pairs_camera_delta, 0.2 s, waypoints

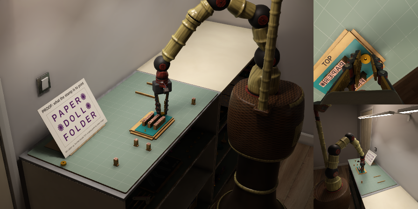R 28 36 2412, 1 86 51, 95 -16 25, 23. Base. Camera 2228, 0 -86 -51

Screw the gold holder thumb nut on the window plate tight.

position x=-1 y=+0 z=+0 rotation rx=+0.5 ry=+26.5 rz=+16.0 grip=-6 | base forward=+0 left=+0 turn_left=+0.0
